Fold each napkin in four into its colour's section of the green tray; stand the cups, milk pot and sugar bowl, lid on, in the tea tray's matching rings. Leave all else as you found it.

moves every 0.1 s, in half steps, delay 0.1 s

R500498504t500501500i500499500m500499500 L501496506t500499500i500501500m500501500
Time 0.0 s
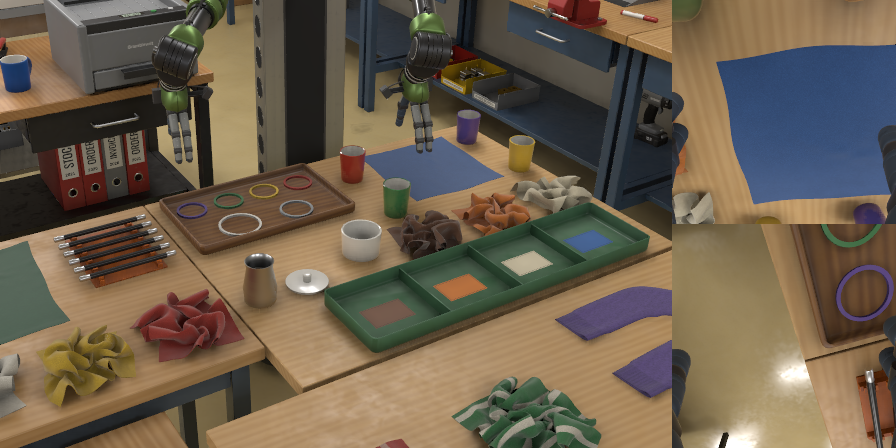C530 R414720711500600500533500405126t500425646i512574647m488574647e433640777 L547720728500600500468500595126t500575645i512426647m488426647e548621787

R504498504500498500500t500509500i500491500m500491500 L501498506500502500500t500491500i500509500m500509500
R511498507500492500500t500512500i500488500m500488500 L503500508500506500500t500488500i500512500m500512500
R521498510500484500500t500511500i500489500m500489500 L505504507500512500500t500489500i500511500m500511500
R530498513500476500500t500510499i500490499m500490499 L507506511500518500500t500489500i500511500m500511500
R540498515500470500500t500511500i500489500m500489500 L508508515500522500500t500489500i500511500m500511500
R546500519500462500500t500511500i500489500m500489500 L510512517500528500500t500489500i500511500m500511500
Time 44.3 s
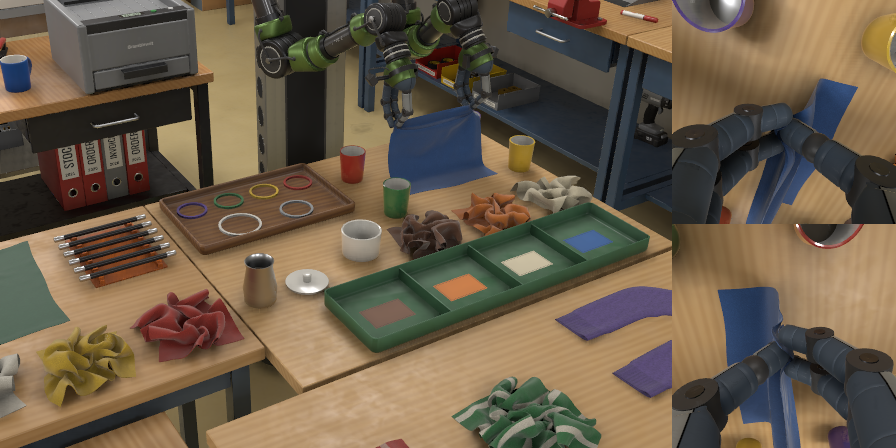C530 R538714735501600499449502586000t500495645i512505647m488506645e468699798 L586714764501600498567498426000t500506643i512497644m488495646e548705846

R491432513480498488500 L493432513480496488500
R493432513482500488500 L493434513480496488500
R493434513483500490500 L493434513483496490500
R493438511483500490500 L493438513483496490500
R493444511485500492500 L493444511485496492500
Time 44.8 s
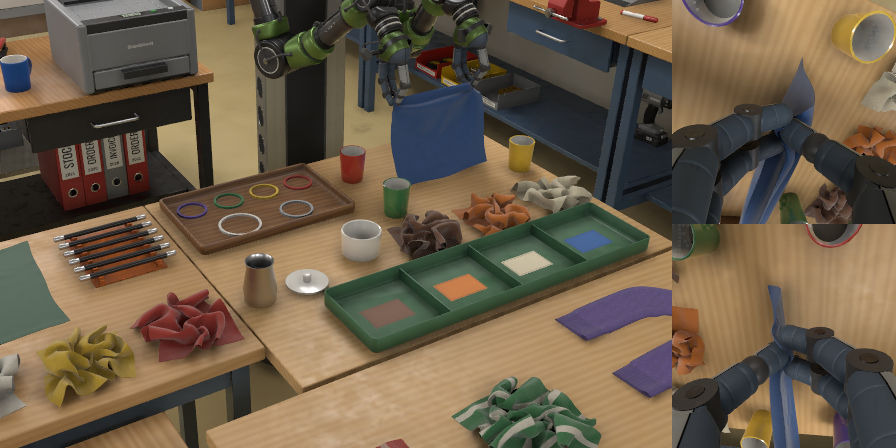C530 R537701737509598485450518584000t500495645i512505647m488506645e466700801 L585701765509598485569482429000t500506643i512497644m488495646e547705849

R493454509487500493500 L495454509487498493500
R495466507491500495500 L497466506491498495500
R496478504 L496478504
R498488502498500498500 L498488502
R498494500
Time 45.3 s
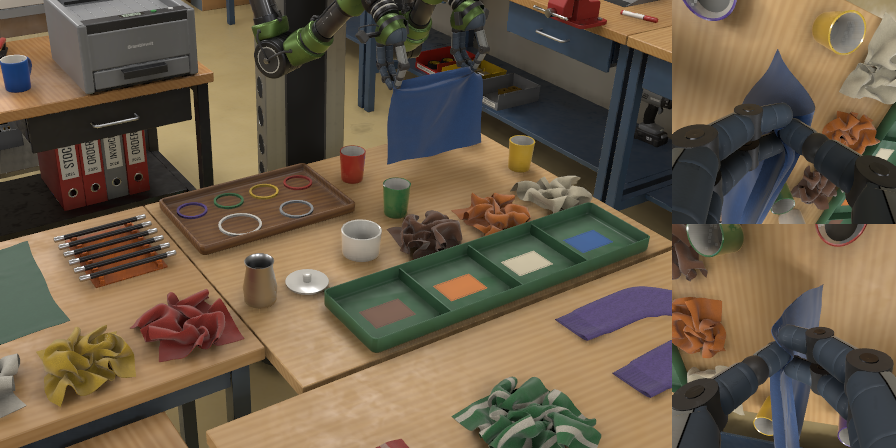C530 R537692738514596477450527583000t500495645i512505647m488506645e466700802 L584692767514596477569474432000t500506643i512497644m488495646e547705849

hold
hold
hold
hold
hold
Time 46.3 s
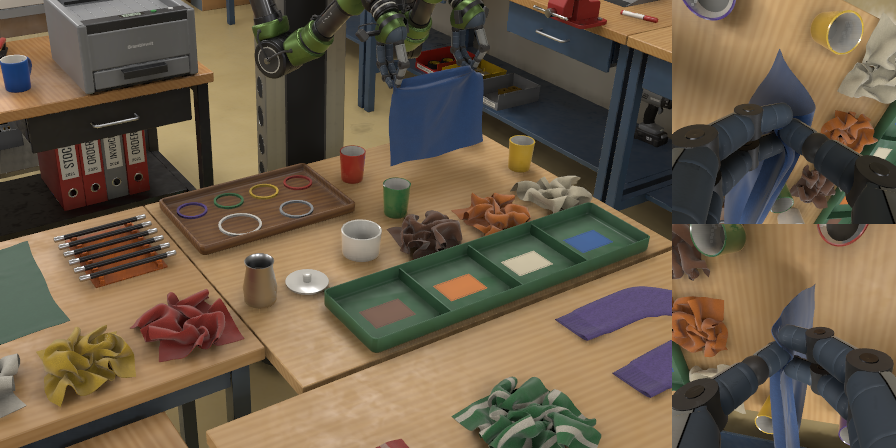C530 R537692738514596477450527583000t500495645i512505647m488506645e467700802 L584692767514596477569474433000t500506643i512497644m488495646e547705849

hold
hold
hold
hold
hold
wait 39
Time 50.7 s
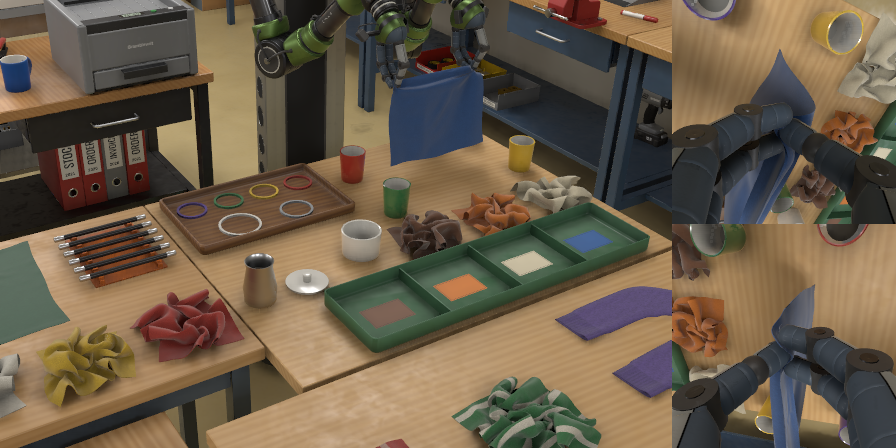C530 R537692738514596477450527583000t500495645i512505647m488506645e467700802 L584692767514596477569474433000t500506643i512497644m488495646e547705849

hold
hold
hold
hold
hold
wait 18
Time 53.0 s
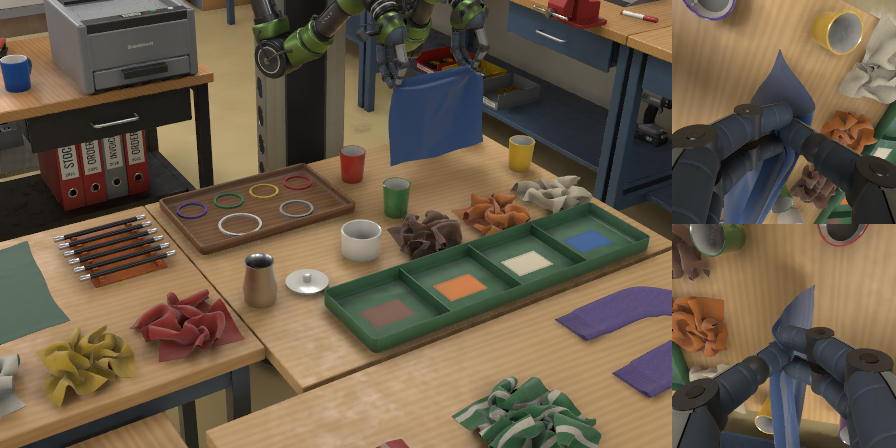C530 R537692738514596477450527583000t500495645i512505647m488506645e467700802 L584692767514596477569474433000t500506643i512497644m488495646e547705849

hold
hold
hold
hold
R500504498 L500504498
R503510494 L503510494500502500500
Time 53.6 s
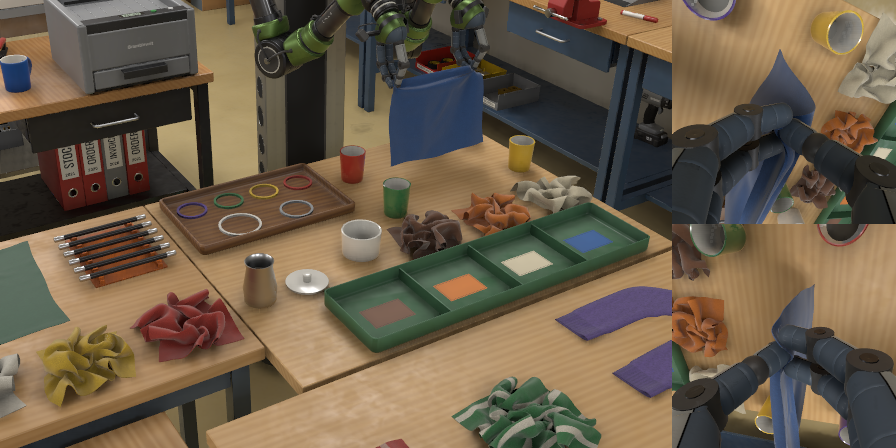C530 R537692738514596477450527583000t500495645i512505647m488506645e467700802 L584692767514596477569474433000t500506643i512497644m488495646e547705849

R507518487502500502500 L507518487502504502500
R510524481504500502500 L512524480504504502500
R515530474504500504500 L515530474506504501500
R518534468504500504500 L518534468506504501500
R522534463504500502500 L522534463
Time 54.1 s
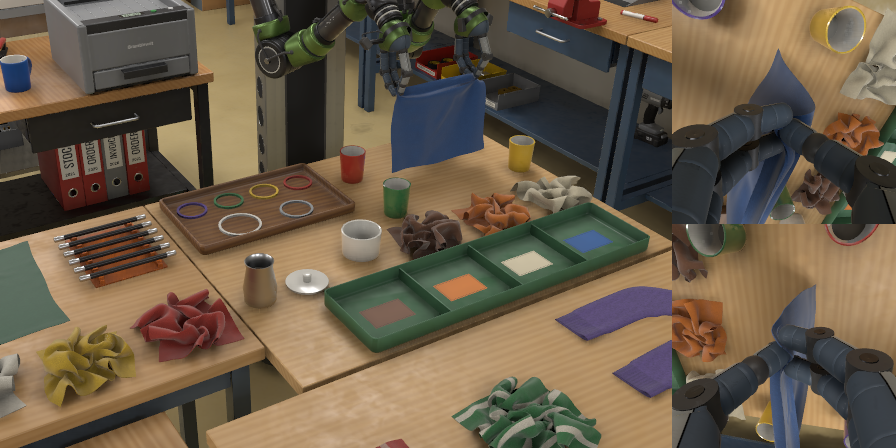C530 R539696735512597479450525583000t500495645i512505647m488506645e467700801 L586696763513597479568476430000t500506643i512497644m488495646e547705848

R522532461504500502500 L524532461502502502500
R523530459 L524530461502500502500
R523530459502500502500 L523530459502500502500
R523530457 L525530459502500502500
R523530457502500502500 L525530459502500502500
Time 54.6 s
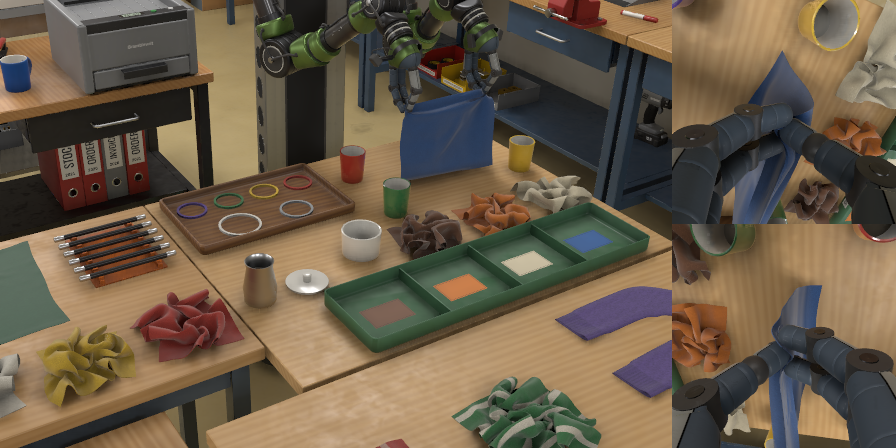C530 R544703726511598481450522584000t500495645i512505647m488506645e470698797 L591703755511598481567479429000t500506643i512497644m488495646e549705843

R523530459 L525530459502500502500
R523530459502500500500 L523532459502500502500
R522532461502500500500 L524532461
R522534461502500500500 L522534461502500500500
R522534461502500502500 L522534463502500502500
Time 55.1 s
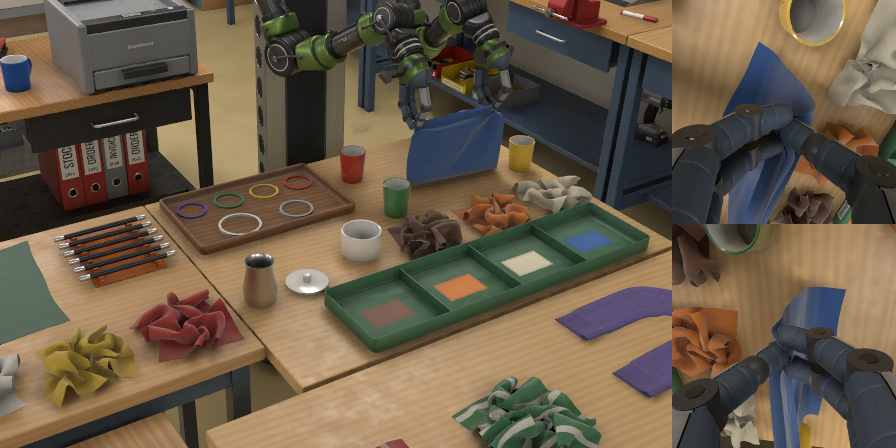C530 R549709718510598483449520584000t500495645i512505647m488506645e474695792 L596710746510598483568481429000t500506643i512497644m488495646e552704837

R522536461502500502500 L522534461502500502500
R522536461502500502500 L522536463502500502500
R522538463 L522536463
R520536463502500500500 L522536463502500500500
R520538465502500500500 L522536465
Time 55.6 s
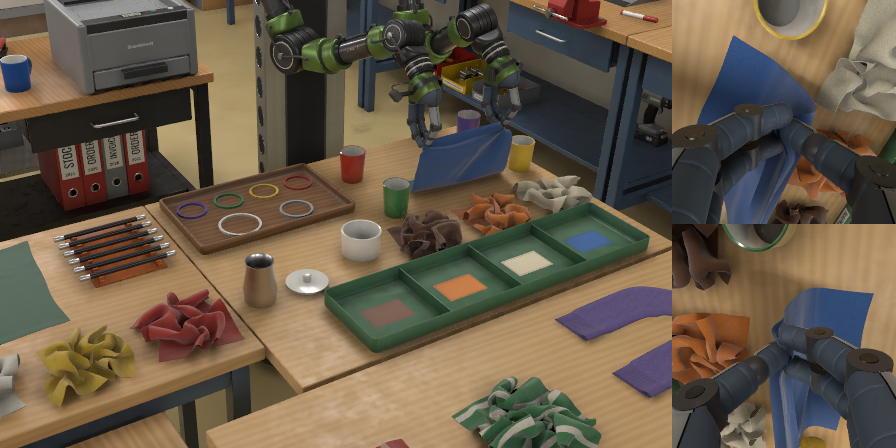C530 R554717710508599485449517584000t500495645i512505647m488506645e477692788 L601717739509599485568483428000t500506643i512497644m488495646e554702832

R520536463502500500500 L520538465502500502500
R520538465502500502500 L520540465
R520538465 L520540465
R518540466502500502500 L520538465502500500500
R516538468 L517536470
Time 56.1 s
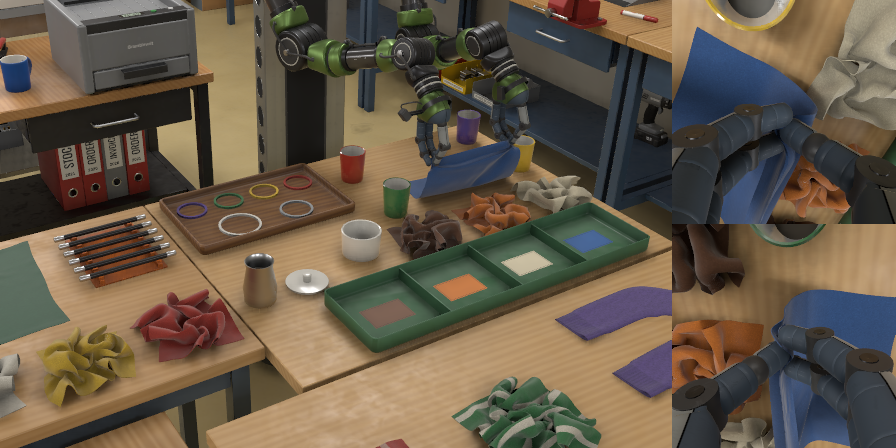C530 R558724704507599487449515585000t500495645i512505647m488506645e481688783 L605724732508599487568485428000t500506643i512497644m488495646e557700827

R513534472502500500500 L515532472502500500500
R512526479 L512526479
R508520485 L508520485
L505510491
hold
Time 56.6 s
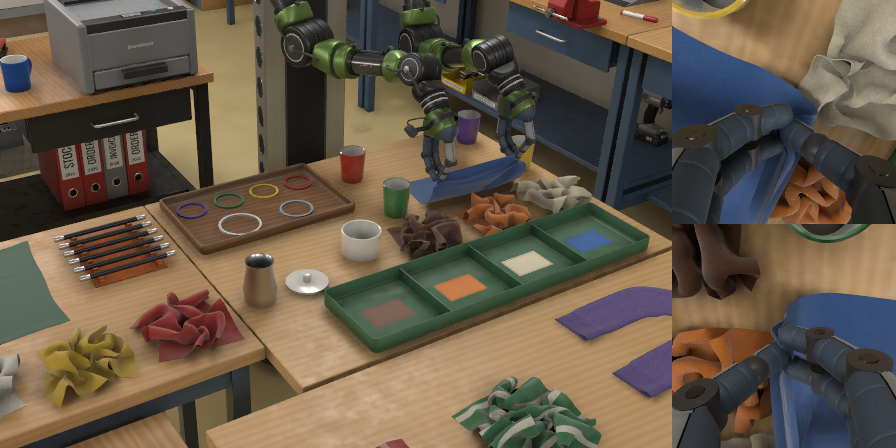C530 R561731698507599488449514585000t500495645i512505647m488506645e485684779 L608731726508599488568486428000t500506643i512497644m488495646e558699823

L500500500
hold
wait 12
R496500504 L498500500
R493502509500502500500 L500504500500502500500
R490506515500504500500 L502508500500504500500
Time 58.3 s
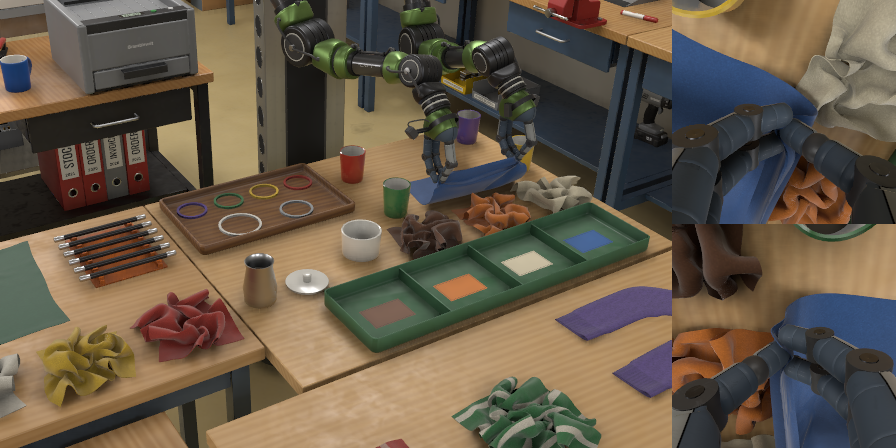C530 R561732698507599488449514585000t500495645i512505647m488506645e485683778 L609732726508599488568486428000t500506643i512497644m488495646e559699823

R486508522500506500500 L502512500
R485512528 L502516500500506500500
R486512532502506500500 L502518502500506500500
R484516534502506500500 L501518506502506500500
R482516534504506500500 L499518510502506502500
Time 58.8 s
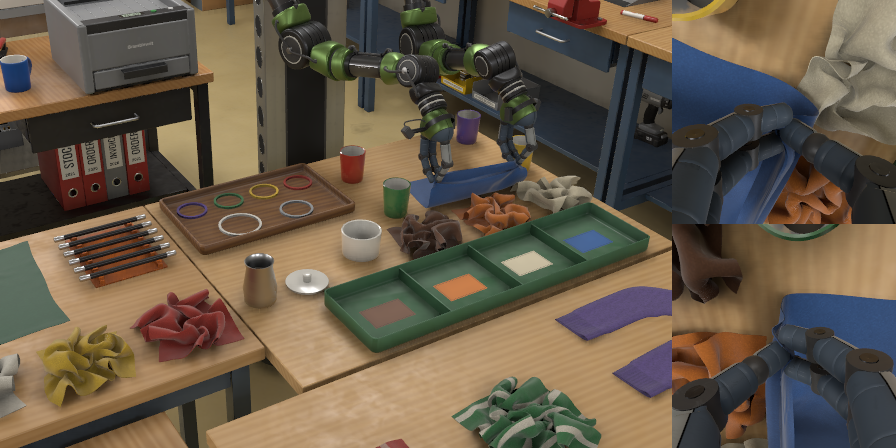C530 R559734702507599488451514586000t500495645i512505647m488506645e483686781 L609735726507599488566486426000t500506643i512497644m488495646e559699823

R482518534504506502500 L495518513504506502500
R482518532504506502500 L492516517504506502500
R482518532504506502500 L490514521
R482518534504506502500 L489514523504506502500
R484516532 L487512526
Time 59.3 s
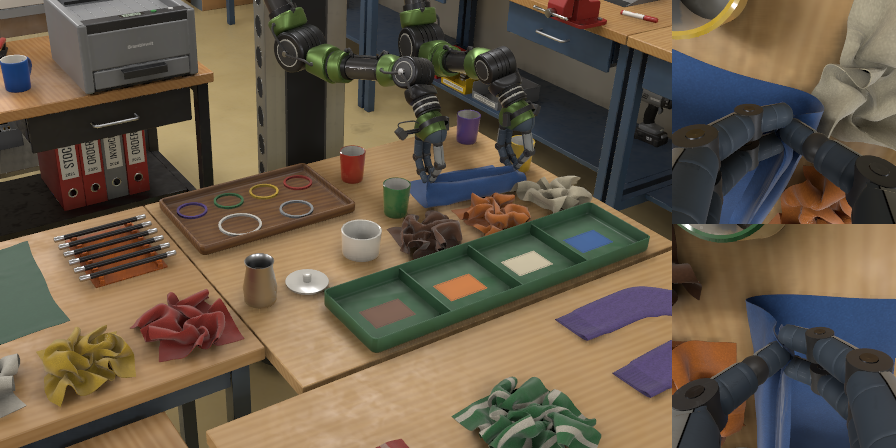C530 R556738708506599490455511589000t500495645i512505647m488506645e480690786 L608739728506599490563489423000t500506643i512497644m488494646e559699825

R485514528502504502500 L487510526504504502500
R488512521502504502500 L489506523502504500500
R492508517 L490502517
R493506511 L493502513
hold
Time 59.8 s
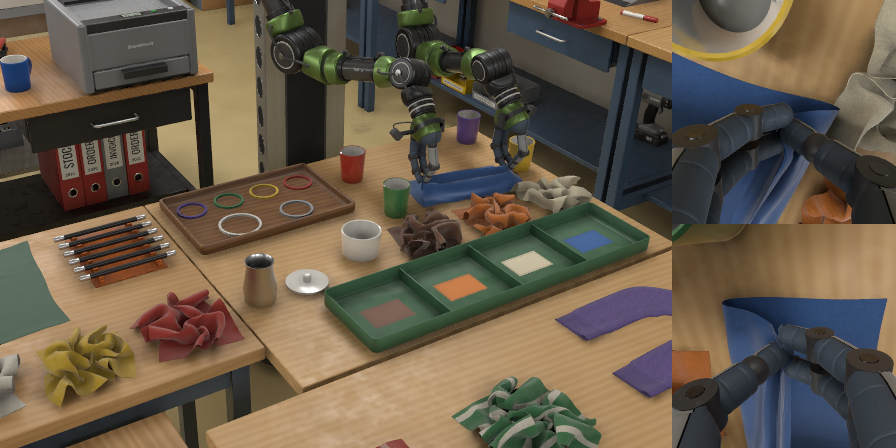C530 R554740713505600492458509590000t500495645i512505647m488506645e478692789 L606741732505600492560491421000t500506643i512497644m488494646e557701828

hold
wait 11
R496500502 L496500504
R495504505 L495502507
R491508509498502498500 L491508513498500498500
R489512513496502496500 L490510517496500498500
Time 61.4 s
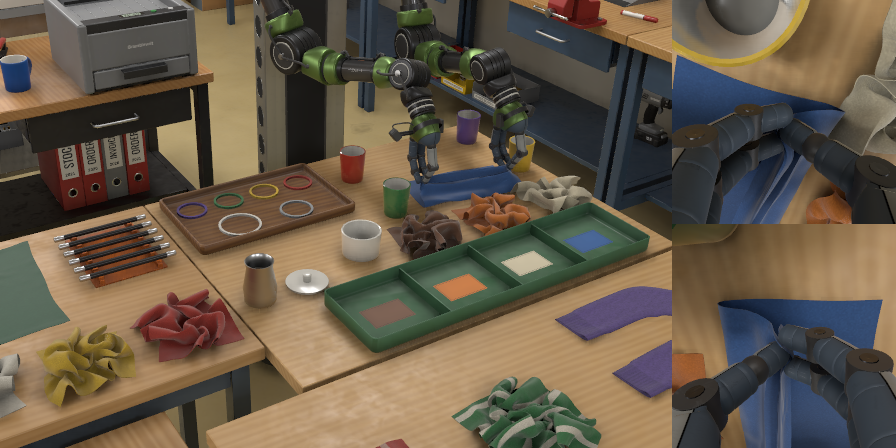C530 R554741714504600492458509590000t500495645i512505647m488506645e477693789 L606741733505600492560491421000t500506643i512497644m488494646e557701830

R490514515494502497500 L488514521496500496500
R490514515494500497500 L487514524494500497500
R490516515496500496500 L487514524494500497500
R489514513496502496500 L487516524494500497500
R487516514496502496500 L486516522496500496500
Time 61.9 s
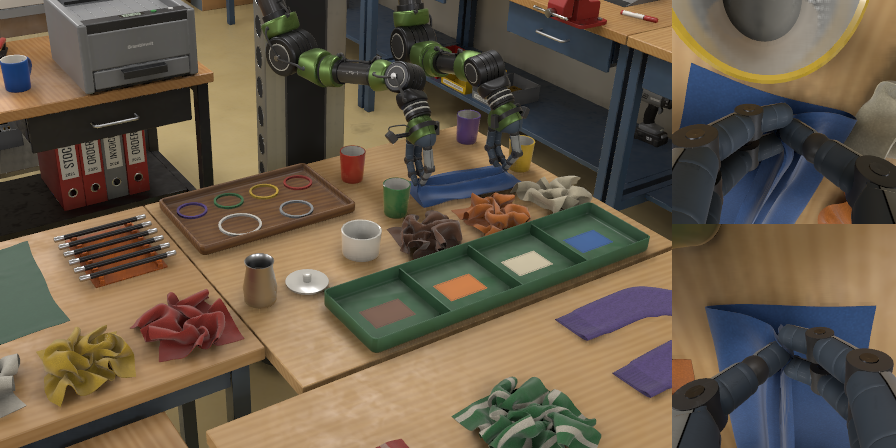C530 R553744716506599489459512590000t500495645i512505647m488506645e474695793 L604744737506599489560488421000t500506643i512497644m488495646e554703835

R487514514494502497500 L488516521496500496500
R489512511 L490512517496500496500
R491510509496500496500 L492510515
L495504511498500498500
R496502504 L497502506
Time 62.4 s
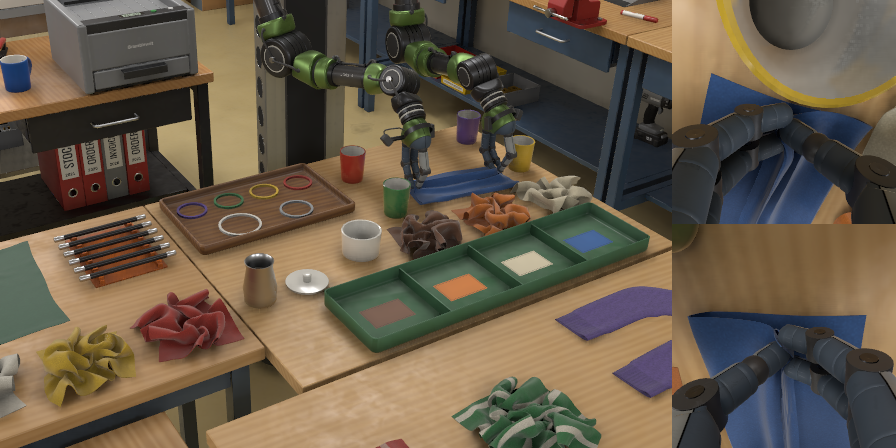C530 R551747719508599486460516590000t500495645i512505647m488506645e471697796 L602747741509599486560483421000t500506643i512497644m488495646e551704841

hold
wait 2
Rt500516491i500487493m500490495 Lt500488493i500506497m500512494
Rt500501497i500501497m500503499 Lt500501499i500494501m500498499
Rt500484500i500517500m500515501 Lt500517502i500480503m500483501
Rt500481501i500522500m500521501 Lt500520503m500479501
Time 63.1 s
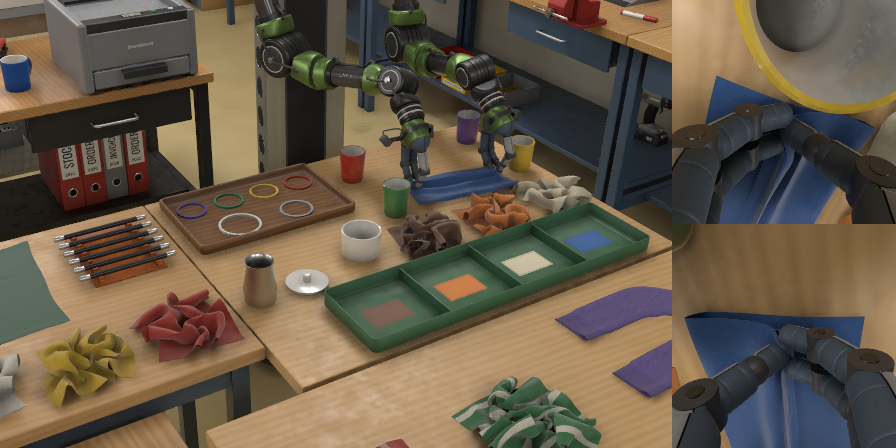C530 R551747719509598485460517590000t500495644i512506647m488507645e470698796 L602748741509599485559483421000t500506643i512496644m488494646e551704842

Rt500474502i500522501m500520502 Lt500522503i500478502m500478501
Rt500485501i500512500m500512501 Lt500512501i500488500m500488500
Rt500493500m500505500 Lm500495500
Rm500501500 Li500498500
hold
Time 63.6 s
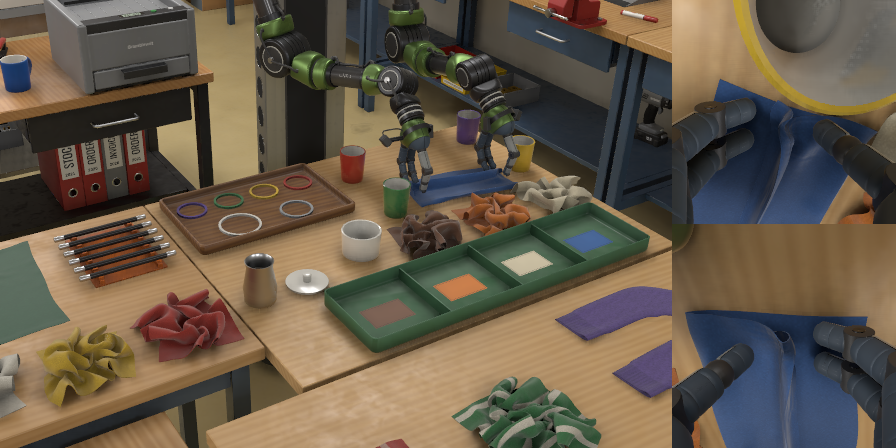C530 R551747719509598485460517590041t500470646i512528646m488528647e470698796 L602748741509599485560483421040t500529646i512472646m488472646e551704842

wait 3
R500492500502500502500 L498492500502500502500
R500486500504500504500 L498486500504500504500
R504478500509500505500 L500478498509500505500
R504476500511500507500 L500474498511500507500
R504478500511500505500 L500478498509500505500
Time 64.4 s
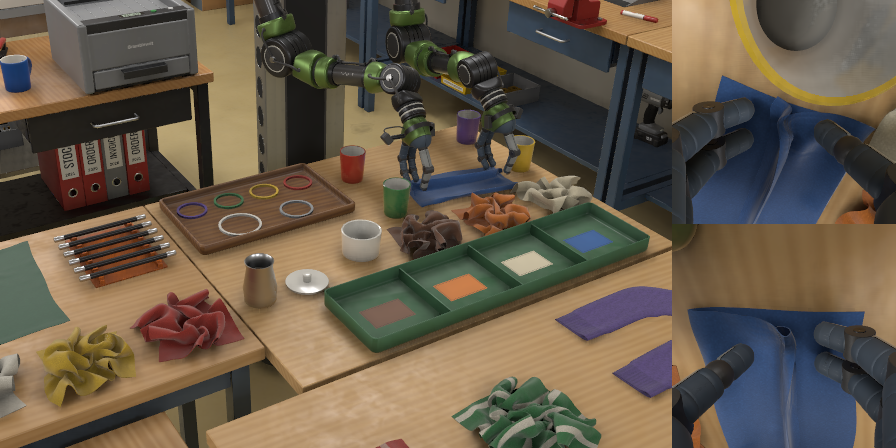C530 R551746719507599488460514590040t500471645i512528646m488528647e471697795 L602746741507599488560486421040t500529646i512472647m488472646e551704840

L498486500506500503500
hold
hold
hold
hold
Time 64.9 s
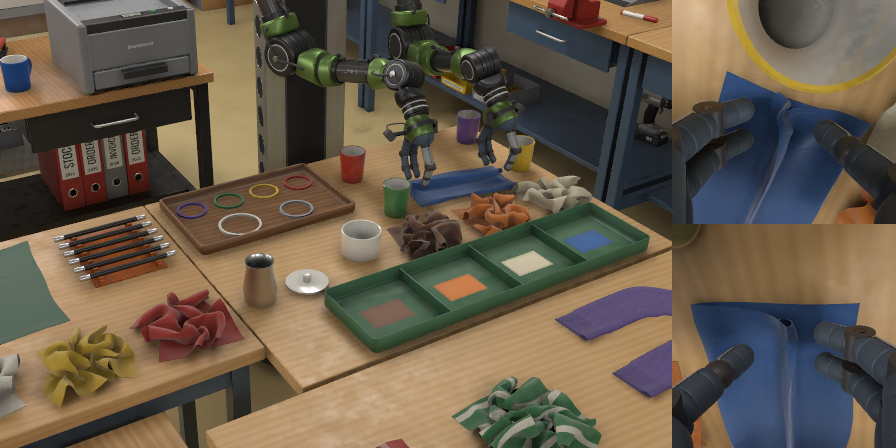C530 R551744719505600492459510591040t500471645i512528646m488528647e474695793 L602744741505600492560490421040t500529646i512472647m488472646e553703838

hold
hold
L498498500
L498496498
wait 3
R508498503502500502500t500504500i500496500m500496500 L500498498502500502500t500496500i500504500m500504500
R517498504504500504500t500512500i500488500m500488500 L500498496504500504500t500488500i500512500m500512500
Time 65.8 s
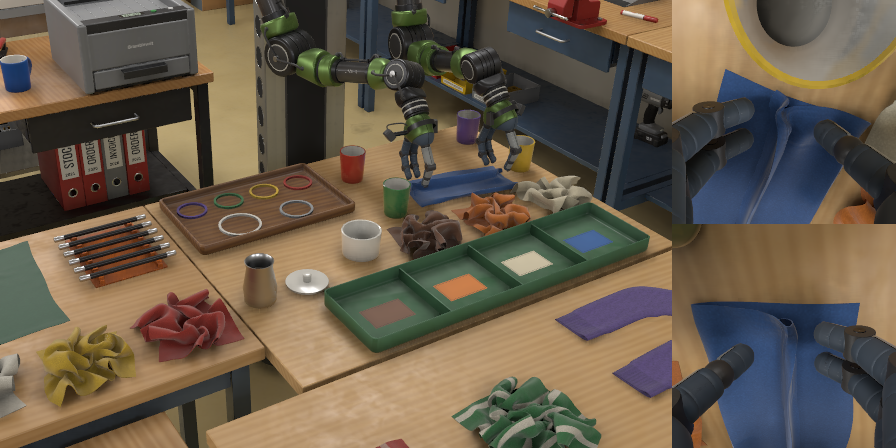C530 R552744719505600492459510591040t500471645i512528646m488528647e474695793 L602744741505600492560491421040t500529646i512472647m488472646e553703837

R531498504507500505500t500509500i500492500m500492500 L499498492506500503500t500495498i500504499m500504499
R539500507507500505500t500505499i500496499m500495499 L497498492509500505500t500498500i500502500m500502500
R547498507507500505500t500502500i500498500m500497500 L497498490509500505500t500498500i500502500m500502500
R547498509507500505500t500504499i500497499m500496499 L497496488507500505500t500491498i500507499m500507499
R541496507508500503500t500512496i500491498m500490497 L497498490506500503500t500498500i500502500m500502500
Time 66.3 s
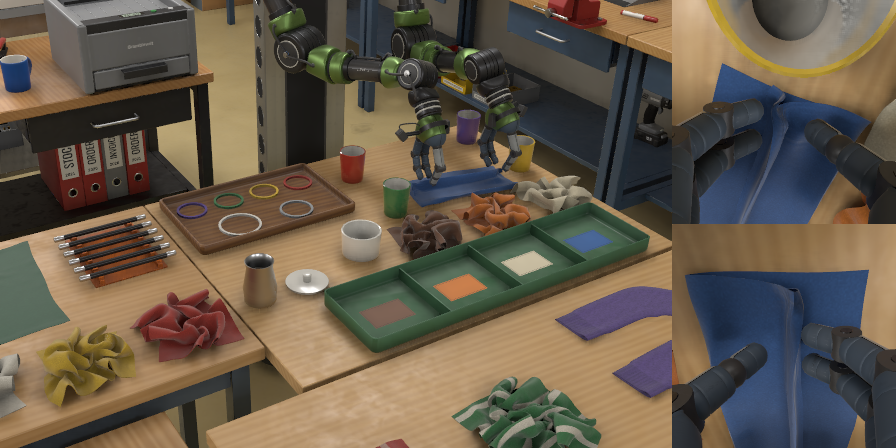C530 R559744720502600496459504591022t500480645i512520646m488519646e480692790 L602743739502600497560496420026t500522645i512479646m488479646e554702833

R533498506506500503500t500501500i500500501m500499500 L497500490506500503500t500499500i500501500m500501500
R523506505506500503500t500506498i500495499m500494499 L497506492506500503500t500493498i500506498m500506498
R515514504t500495503i500501502m500503502 L498514496t500499501i500502501m500502501
R508518503504500502500t500502500i500497499m500498500 L498520498t500495499i500504499m500504499
R504518502t500496502i500502501m500503501 L498518498502500502500t500503502i500499501m500499501
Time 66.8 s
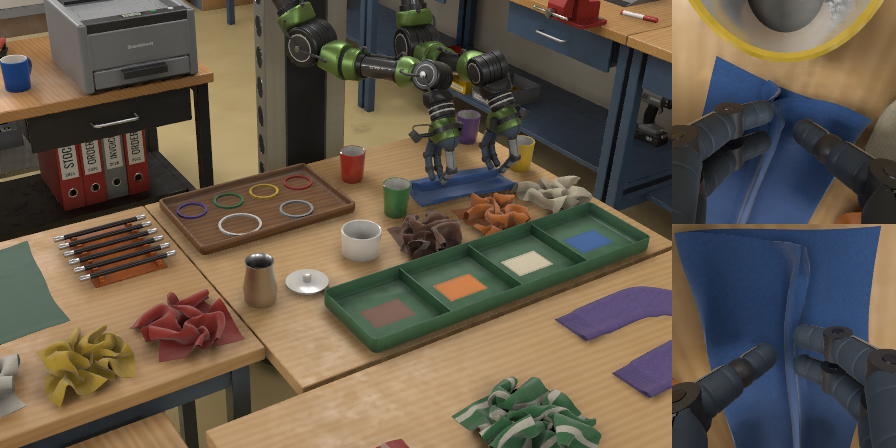C530 R564745721499600501459499591012t500486644i512515646m488514646e487686787 L601745737500600501560501420014t500515644i512484646m488484646e556701830

L498512500
Ri500502501
hold
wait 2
R496502502 L498500500
L498502500
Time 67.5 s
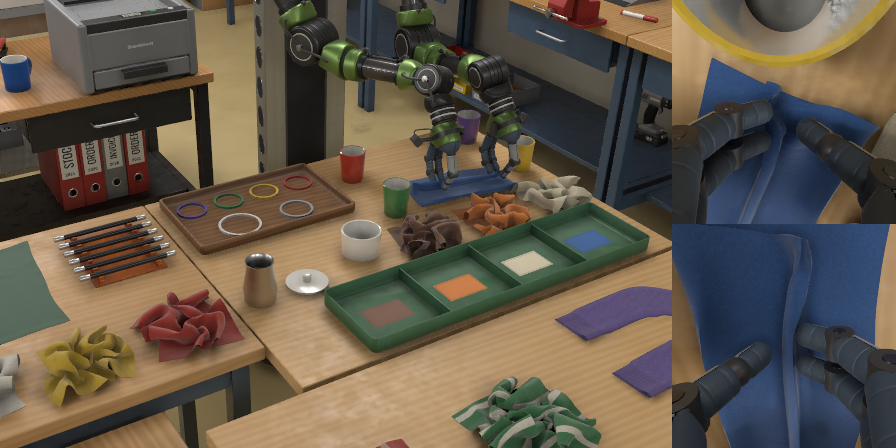C530 R565747721499600502459498591016t500483645i512517647m488516646e488686786 L601747737499600502560502420016t500517646i512484646m488484646e556701829

R498506502 L498504500
R498506500 L496506502
R498506500 L496506502
R498506500 L498508502
L498508500
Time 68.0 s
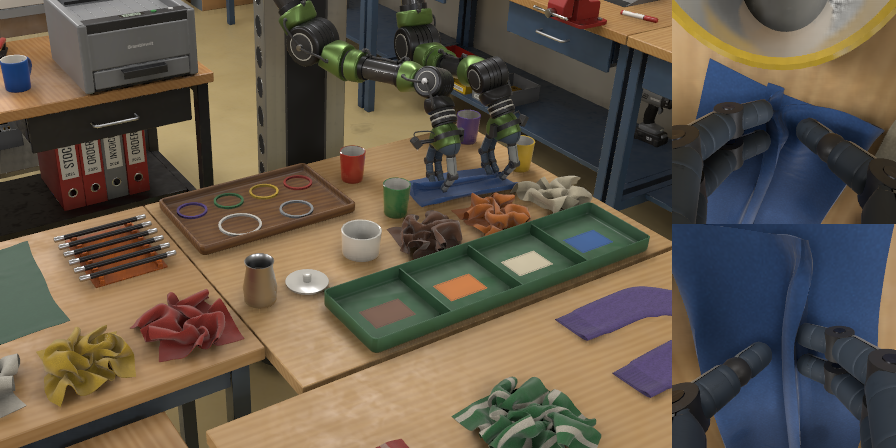C530 R565749721499600502459498591016t500483645i512517647m488516646e488685786 L601749737499600502560502420016t500517646i512484646m488484646e556701829

R498506502 L498508502
R498506502 L498508502
R498508502
L496506502t500502500
Rt500499500 Lt500502501
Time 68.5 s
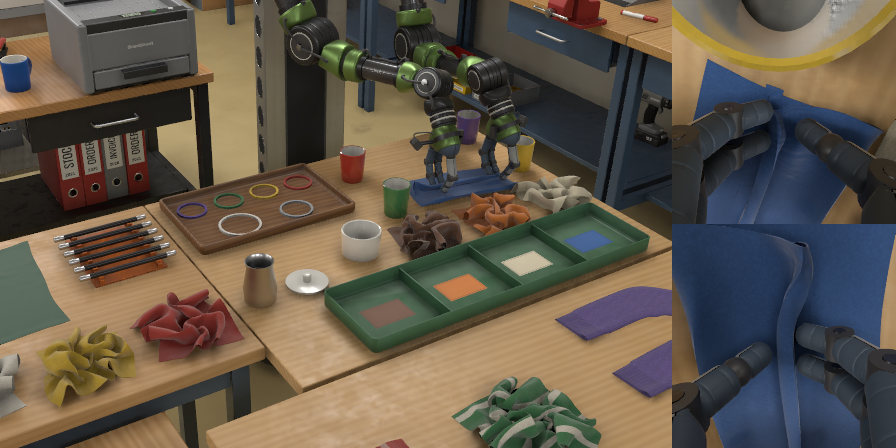C530 R565749721499600501459499591016t500483645i512517647m488516646e488685786 L601749737499600501560501420015t500516645i512484646m488484646e556701829

hold
Rm500501500 Lt500502501
Li500499501
Rt500499501 Lt500503501
Rm500501501
Rt500498501
Rm500501501 L498506502
Ri500510500m500509500
Ri500515503m500515503 Lt500503502
Ri500515503m500515503
R496506502i500515502m500515502
Ri500515502m500515502
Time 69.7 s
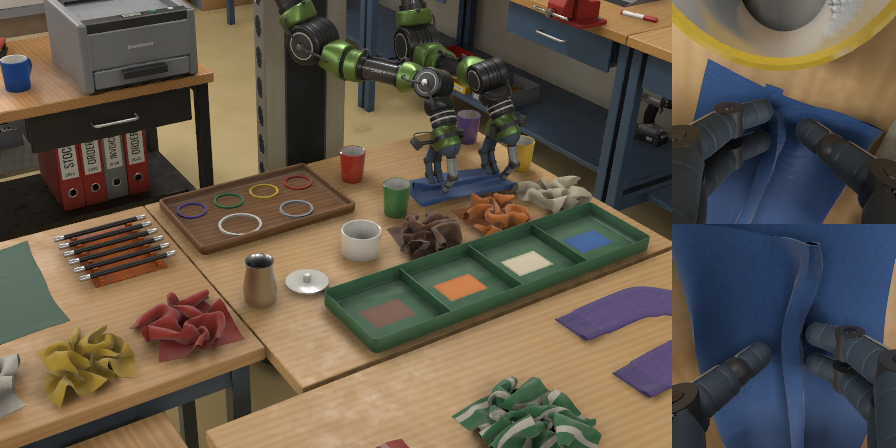C530 R565749721500600501459499591025t500482646i512525648m488524648e488685786 L601749737499600501560501420016t500517645i512484647m488484646e556701829

Ri500514501m500514501 Lt500504501
Ri500514500m500514500
Ri500513500m500513500 Lt500505501i500499500
Ri500513499m500513499
Ri500513499m500513499
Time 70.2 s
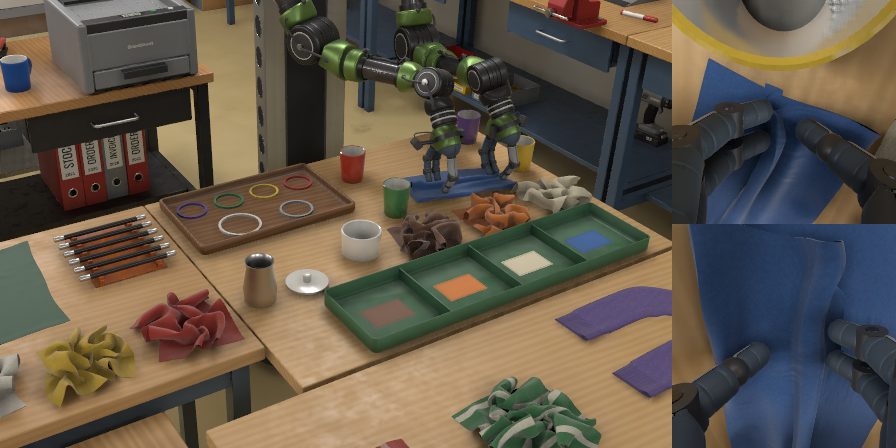C530 R565749721499600502459498591040t500482646i512539648m488538648e488685786 L601749737499600501560501420016t500517645i512484647m488483646e556701829

Ri500512498m500513498
Ri500508499m500509499 Lt500505502
hold
hold
hold
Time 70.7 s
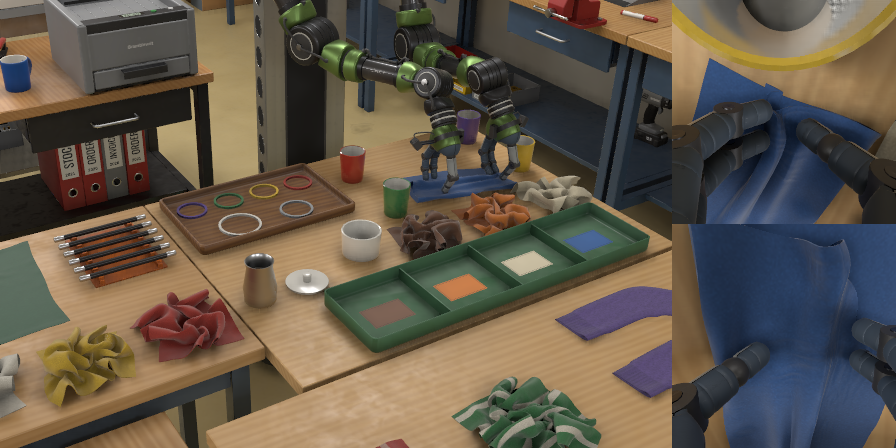C530 R565749721500600501459499591055t500481646i512554647m488554647e488685786 L601749737499600501560501420017t500517645i512483647m488483646e556701829

Li500491500m500490501
Li500485503m500485503
Li500485503m500485503
Li500485502m500485502
Li500486501m500486501
Li500486500m500487500
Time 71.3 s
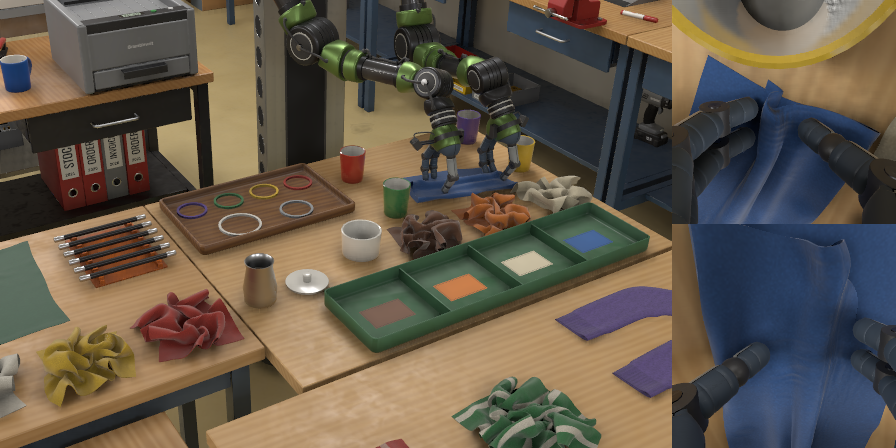C530 R565749721500600501459499591055t500482645i512554647m488554647e488685786 L601749737499600501560501420029t500519646i512473648m488472649e556701829

Li500487500m500487500
Li500487499m500487499
Li500487499m500488499
Li500488498m500488498
Li500491498
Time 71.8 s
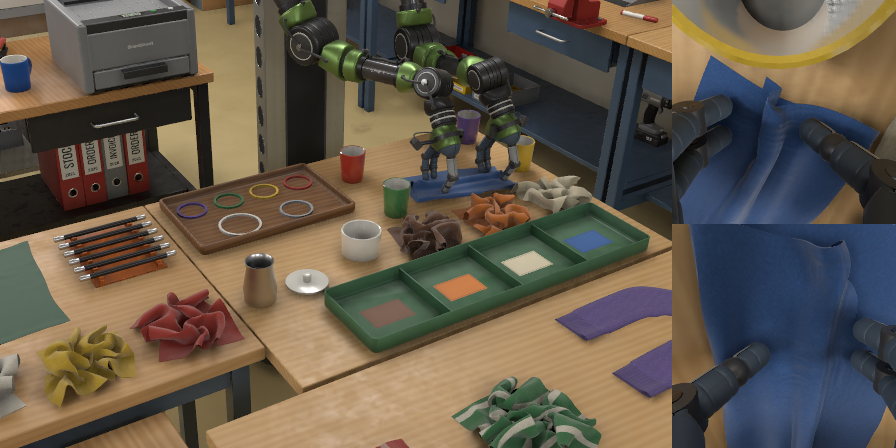C530 R565749721500600501459499591055t500482645i512554647m488554647e488685786 L601749737499600501560501420047t500519646i512455648m488455648e556701829

Li500494499
hold
hold
R494498503502502502500 L498498504
R492488503504502504500 L498490504504500502500
R492478503504504504500 L498480504
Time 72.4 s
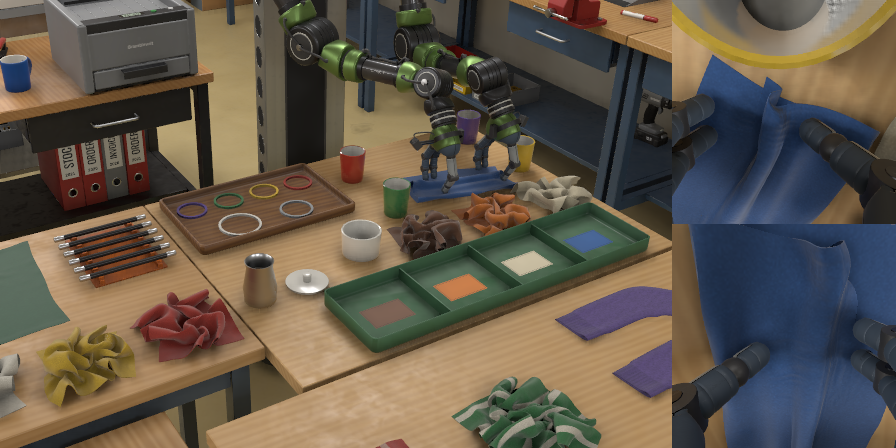C530 R565749721500600501459499591055t500481645i512554647m488554647e488685786 L601749737499600501560501420056t500520646i512446647m488446647e556701829

R494470501504504504500 L498474502504500502500
R494474503 L498476502
L496484502502500502500
R496492502
hold
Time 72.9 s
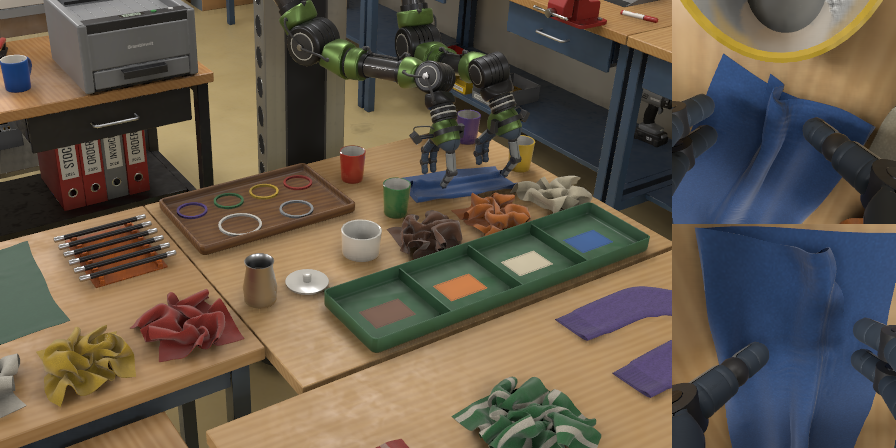C530 R564745721497600504461496592056t500481646i512554647m488554647e488685786 L601745737498600503560504420059t500522647i512446647m488446647e557701828

hold
L498500502
hold
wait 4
R490498501t500492500i500492500m500492500 L498498502t500502499i500508500m500508500
R480496502500502500500i500489500m500489500 L498496504i500512500m500512500
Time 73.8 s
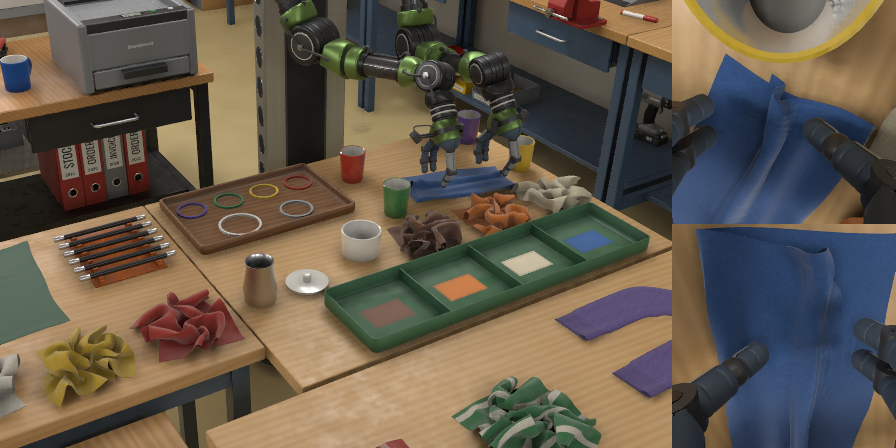C530 R564745721497600504461496592056t500481646i512554647m488554647e488685786 L601745737498600504560504420059t500522647i512446647m488446647e557701828

R466494504502506500500i500489500m500489500 L499494506502500500500i500512500m500512500
R458494505502508500500i500489500m500488500 L499492506t500501499i500512500m500512500
R456494505502510502500i500488500m500488500 L498492504502500502500i500512500m500512500
R458496505502512502500i500488500m500488500 L498494504502500502500i500512500m500512500
R462496502502512502500i500488500m500488500 L498496504i500512500m500512500
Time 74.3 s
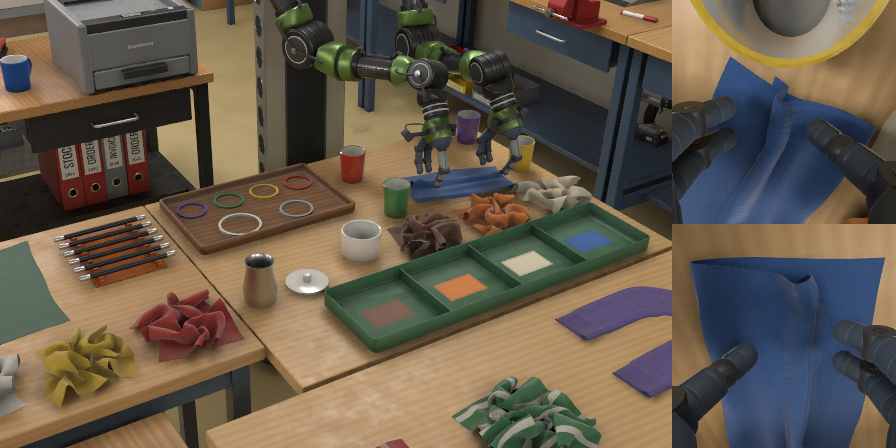C530 R559744722498600505465495593049t500473646i512539647m488539647e484688787 L601744738498600504560505420045t500524646i512461647m488462647e557701828

R468498502500512502500t500503499i500499500m500499500 L498498504502500502500i500512500m500511500
R476504503t500509497i500495499m500495499 L498502504t500495498i500503499m500503499
R484508502500506502500t500501499i500498499m500498499 L496506502t500501500i500503500m500503500
R488514501t500505498i500492498m500492498 L496512502t500496499i500503499m500503499
R492516501t500494501i500496500m500497500 L496516502t500491497i500509498m500509498
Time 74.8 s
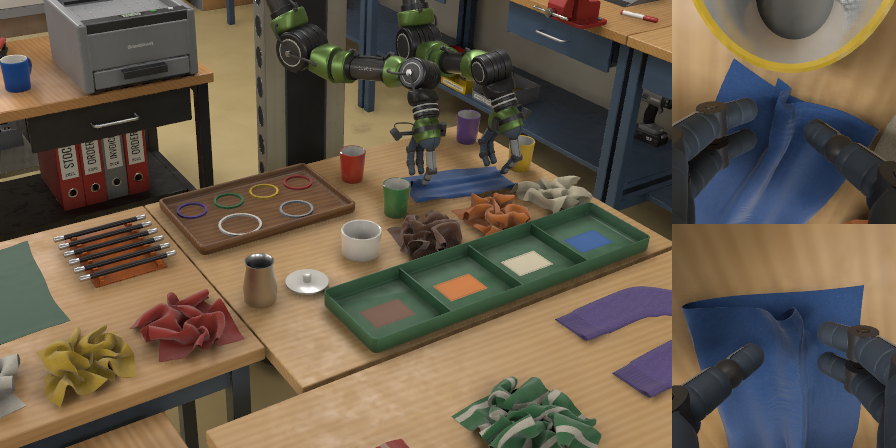C530 R553744722497600505471494596034t500478644i512530646m488529646e481690788 L601745739496600506560507420031t500522644i512473646m488474646e557700828

R494512501 Lt500499500i500501500m500501500
Ri500500501 L498508502t500504502i500501501m500500501
Rt500498501 Lt500507502
R498500502
Lt500502500
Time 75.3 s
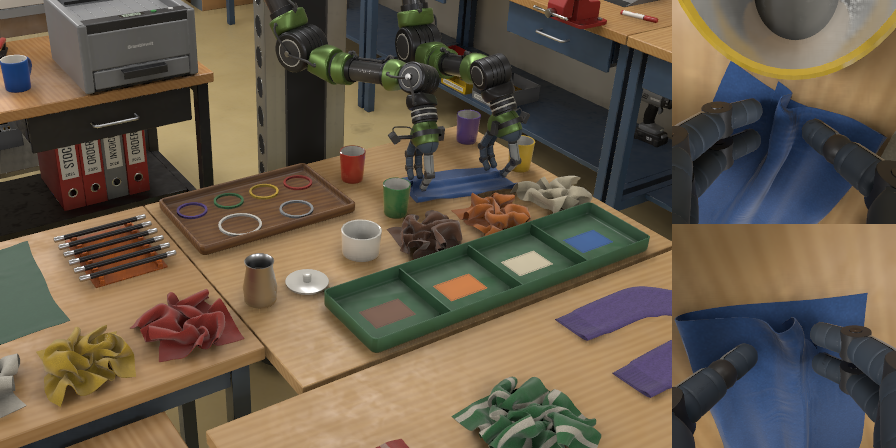C530 R552747722496600506472493596036t500473645i512526646m488526646e481690788 L601747739496600506560507420027t500521645i512477646m488477646e557701828

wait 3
L498496500
hold
hold
R498500500 L498498500
R498502500 L498502500
R498504500 L498504500
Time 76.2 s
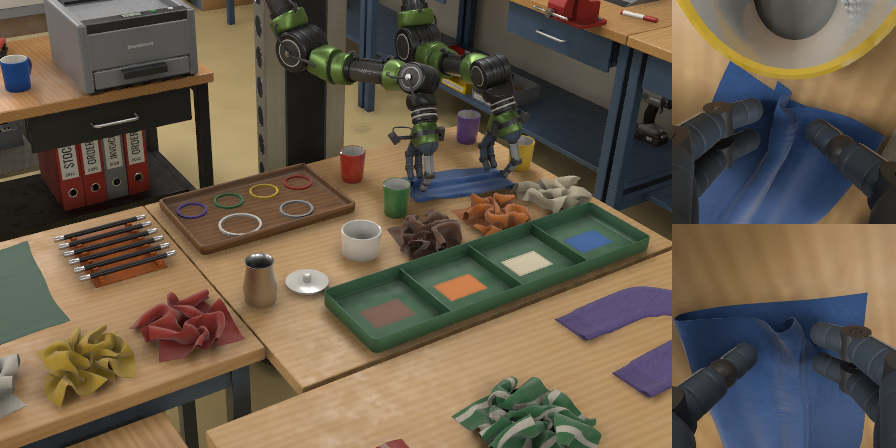C530 R552747722496600506472493596036t500473646i512526646m488526646e481690789 L601747739496600506560507420030t500524645i512477647m488476647e557701828

R496504502 L498506502
R496504502 L496506502
R496504502 L496506502
R498504502 L496506502
R498504502 L498506502
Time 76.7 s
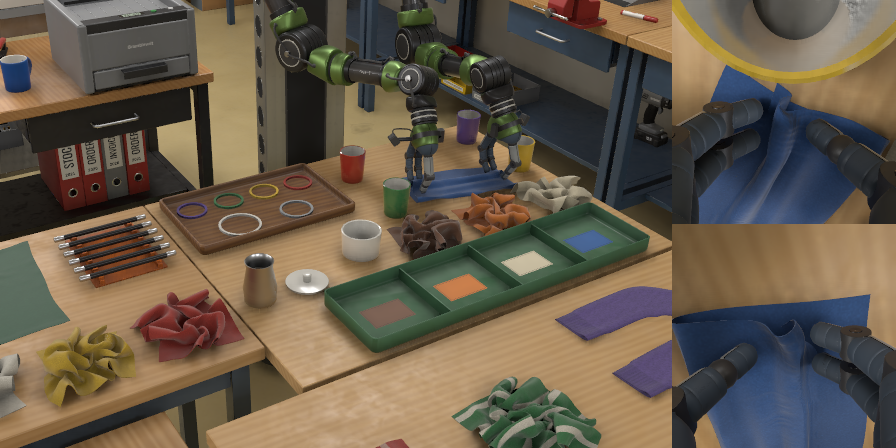C530 R552748722496600506472493596036t500473646i512526646m488526646e481690789 L601748739496600506560507420030t500524645i512477647m488476647e557701828

R498504502 L498508502
R498504502
hold
R498504500 Lt500501501
hold
hold
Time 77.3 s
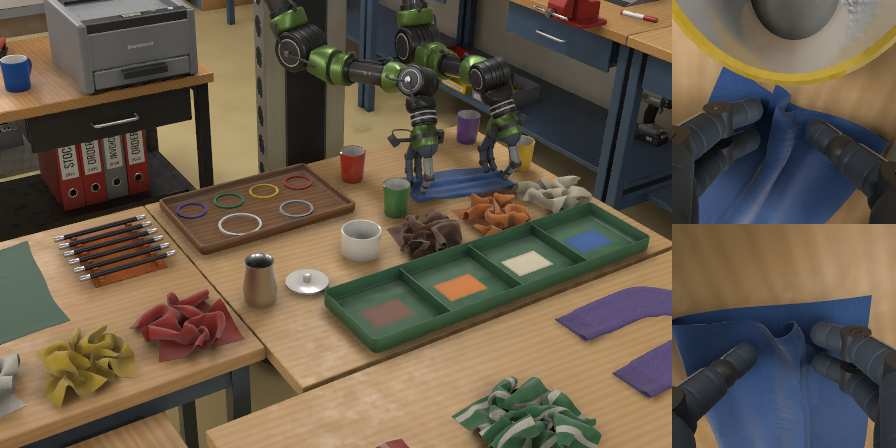C530 R552749722496600505472494596036t500473645i512526646m488526646e481690789 L601749739497600505560506420029t500523645i512477647m488476647e557701828

Lt500502501
hold
Rt500499500
Rt500504500i500495500m500496500 Lt500496501i500505500m500505500
hold
Ri500495500m500496500 Lt500496500i500506500m500505500
Rt500504500i500495500m500496500 Lt500495500i500506500m500505500
Rt500504500i500495500m500496500 Lt500495500i500506500m500505500
Ri500495500m500496500 Li500506500m500505500
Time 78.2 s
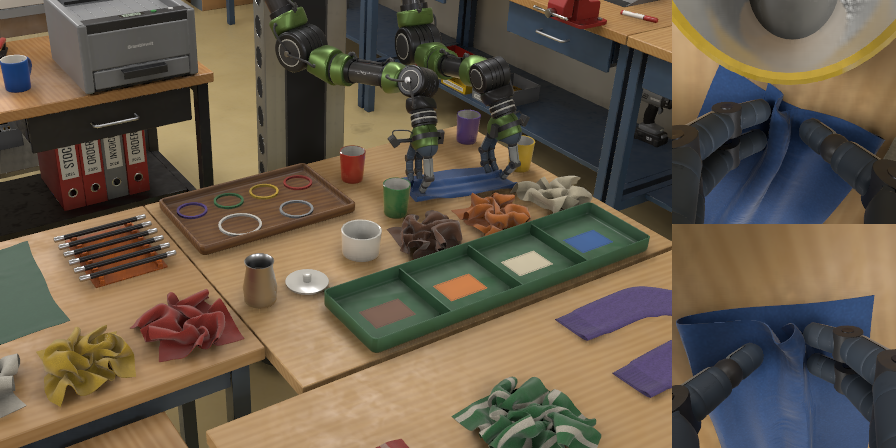C530 R552749722496600505472494596027t500477645i512521646m488522646e481690788 L601749738497600505560506420019t500519645i512483647m488482647e557701828

Rt500504500i500495500m500496500 Lt500496501i500506500m500506500
Ri500495500m500496500 Lt500496501i500506500m500506500
Rt500503500i500495500m500496500 Lt500496501i500506500m500506500
Rt500503501i500495500m500496500 Lt500495500i500506500m500506500
Rt500503501i500495500m500496500 Lt500499500i500507500m500506500
